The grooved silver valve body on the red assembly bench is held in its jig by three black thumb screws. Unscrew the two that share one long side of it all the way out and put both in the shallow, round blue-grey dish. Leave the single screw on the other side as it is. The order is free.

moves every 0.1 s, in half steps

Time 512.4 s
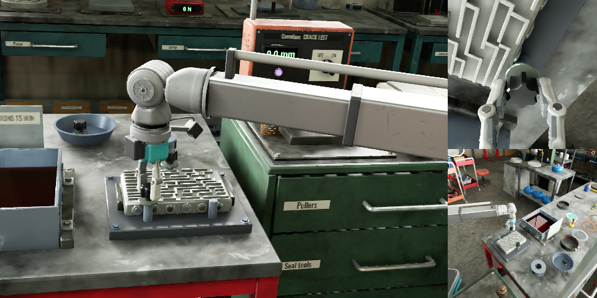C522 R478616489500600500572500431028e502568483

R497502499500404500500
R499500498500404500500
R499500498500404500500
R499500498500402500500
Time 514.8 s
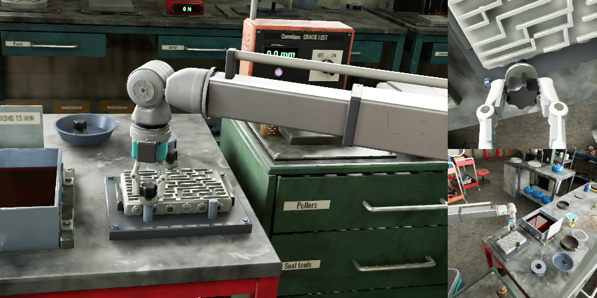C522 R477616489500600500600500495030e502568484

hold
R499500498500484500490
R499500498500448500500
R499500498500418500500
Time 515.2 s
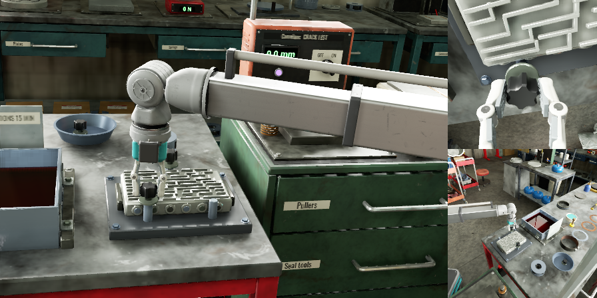C522 R477616489500600500599500513030e502568483

R499500498500406500500
R500500500500404500500
R500500500500404500500
R500502500500406500500
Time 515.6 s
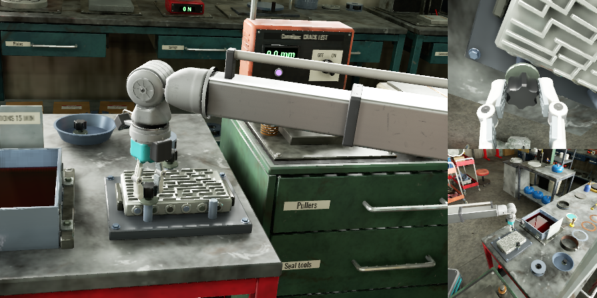C522 R477616488501600500568500574030e502568484

R500502500500432500500
R498502501500470500500
hold
hold
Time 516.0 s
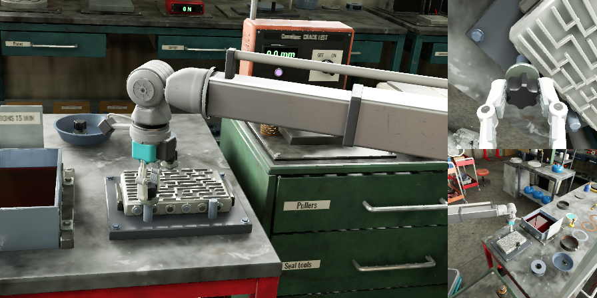C522 R478616488500600500542500591030e501568483

R498500501
R498496501
R498492501
R500492500
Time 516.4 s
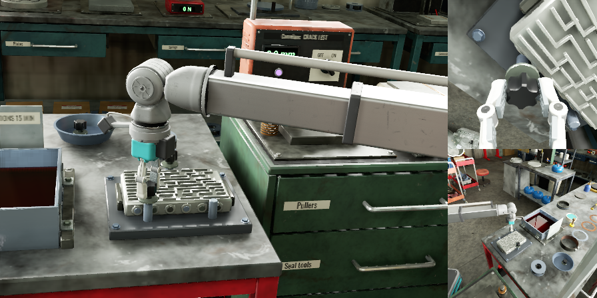C522 R477615489501600500542500591030e501567483

hold
hold
R500496500
R500484500e502484499
R500468500e502468499
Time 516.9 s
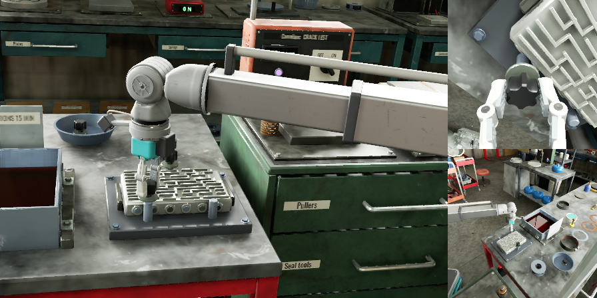C522 R477614489501600500542500591030e501565483

R502458499e502458499
R502460499e502460499
R500472500e502472499
hold
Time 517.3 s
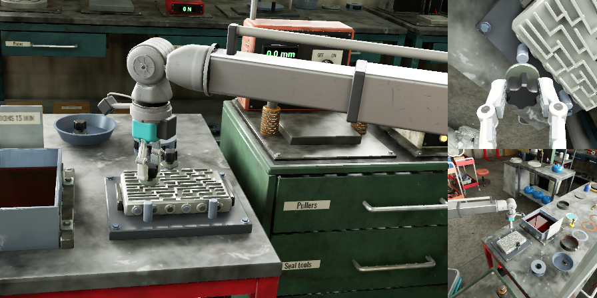C522 R477606488500600500542500591030e502557483

hold
hold
hold
R490500522500504504500
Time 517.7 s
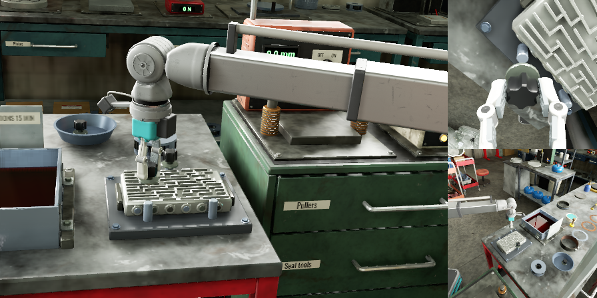C522 R477606489500600500542500591030e502557483

R477500548502506508500
R462498578503508510500
R452498597505510513500
R449498606505512516500
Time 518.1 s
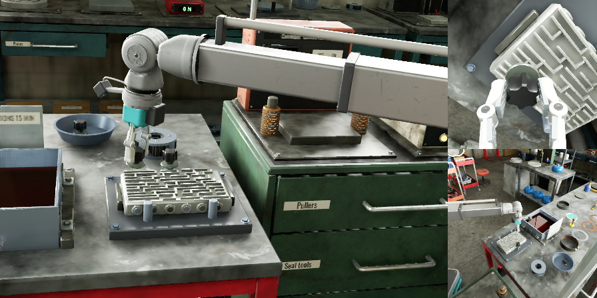C522 R468606507492600503548502588030e497557496

R450498608505512516500
R451496607506510515500
R452494609506510515500
R452494609506510515500
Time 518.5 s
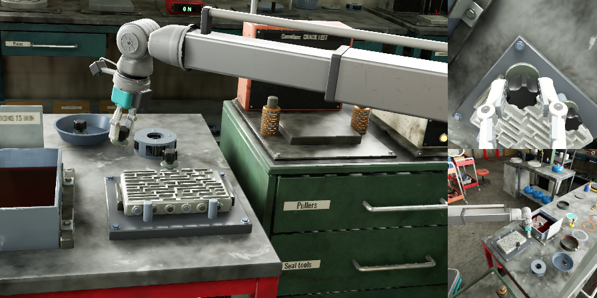C522 R458605530481598507555504584030e491557516

R452494609506510515500
R453492611508508514500
R453492611508508514500
R454492612508510514500
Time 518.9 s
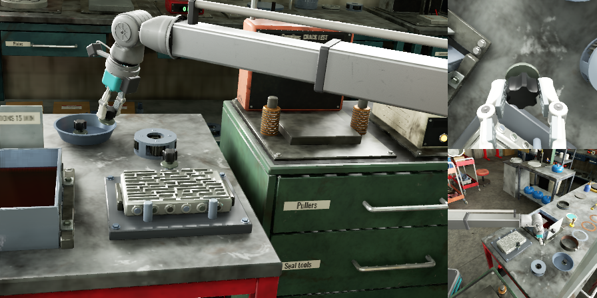C522 R447604554472595514560506580030e485557535

R454490612508510514500
R456490611508508514500
R457490609508508514500
R465490590506506510500
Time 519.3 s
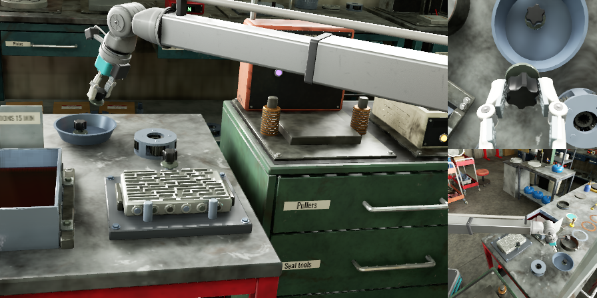C522 R438602578464591521564508576030e478557555

R476492562505504509500
R489494532
hold
hold
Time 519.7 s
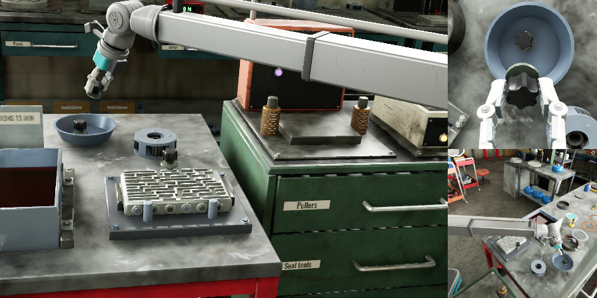C522 R435601584462590523565508576030e476557562

hold
R500500500
R500508500e498508501
R500522500e500522500
R499538498e498536501
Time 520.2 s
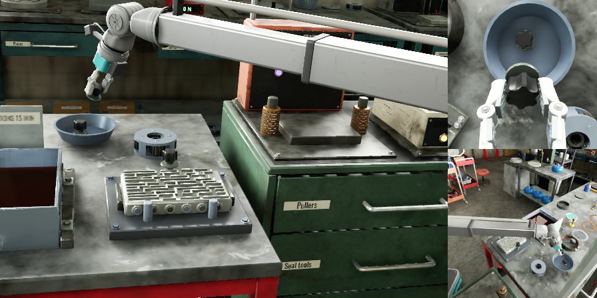C522 R435603584462590523565508576030e476559562

R499550498e497544502
R500558500e495546503
R500556500e496544505
R500554500e498544501
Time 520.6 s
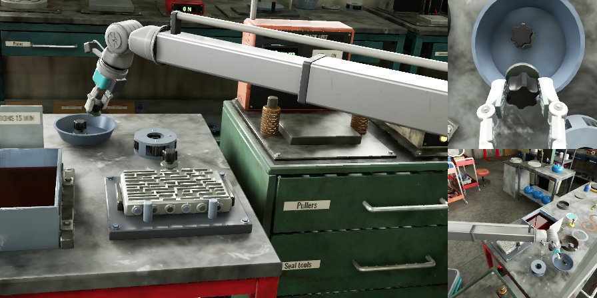C522 R435614584463590522565508576030e476569562

R500554500e500544500
R500554500e498544501
R500554500e500544500
R500546500e503544498
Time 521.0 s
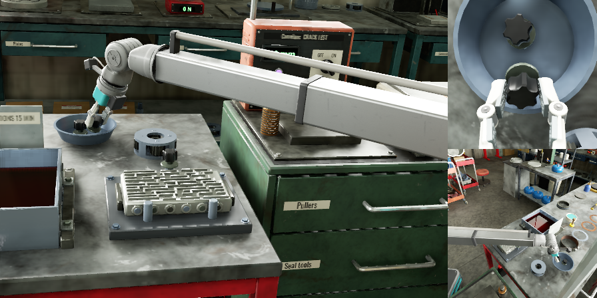C522 R435624584463590522565508576030e476579562

R500530500e505534497
hold
hold
hold
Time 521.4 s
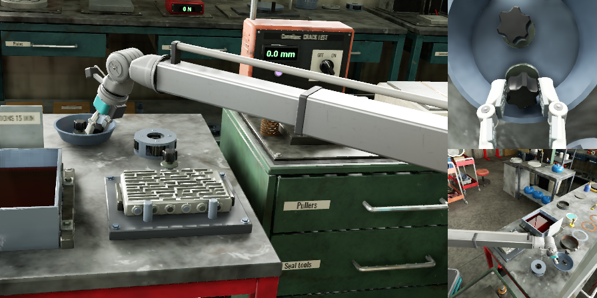C522 R435627584462590523565508576030e476584562

hold
R500500500500500500514
R500500500500500500512
hold
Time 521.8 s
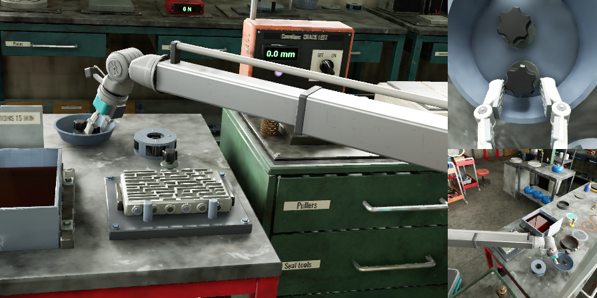C522 R435627584462590523565508576037e476584562

hold
hold
hold
R499498498
R499488498e500488500
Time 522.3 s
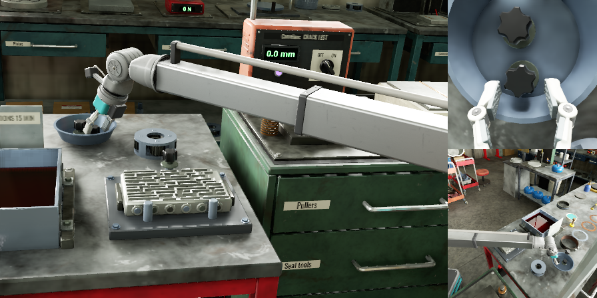C522 R435627584462590523565508576042e476583562

R500472500e500472500
R500456500e503460501
R500446500e505456497
R500440500e507454496
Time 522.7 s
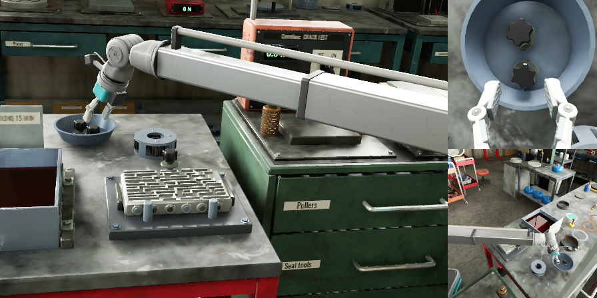C522 R435618584461589523565509576042e476576561

R502444499e505456497
R502444499e503456498
R500446500e500456500
R500446500e500456500
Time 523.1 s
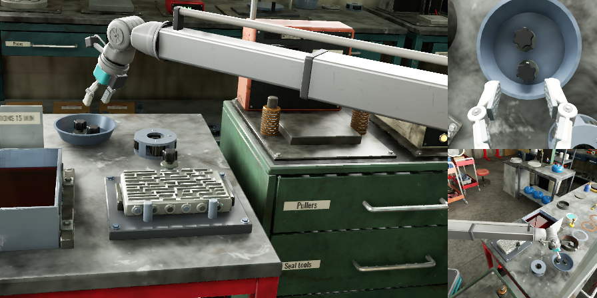C522 R435608584461589523565509576042e477566561

R500452500e498456501
R500466500e495464503
Re497482502
hold
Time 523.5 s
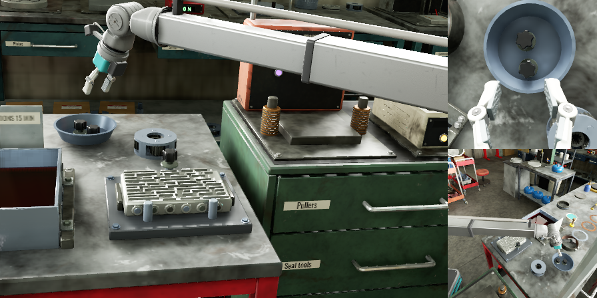C522 R435602584462590523565508576042e476558562

hold
R500498500
hold
hold
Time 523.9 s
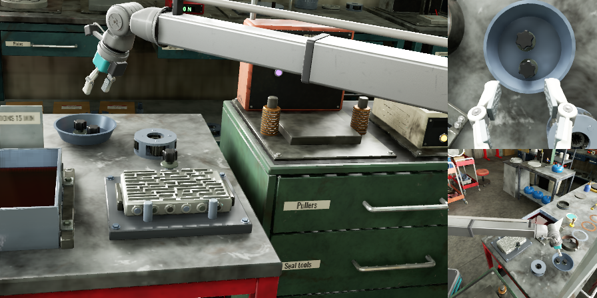C522 R435602584462590523565508576042e476558562

hold
hold
hold
hold
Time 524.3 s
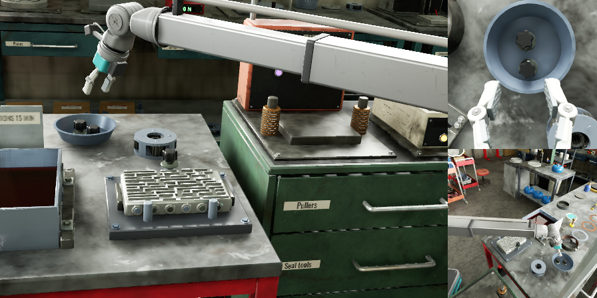C522 R435602584462590523565508576042e476558562

hold
hold
hold
hold
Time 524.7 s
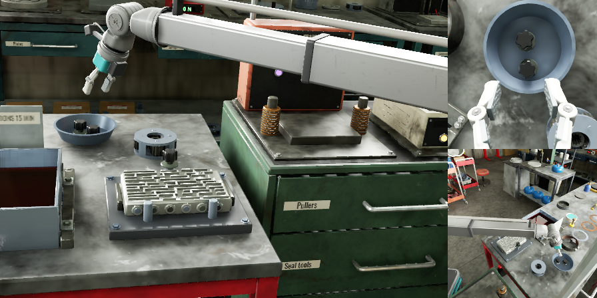C522 R435602584462590523565508576042e476558562

done
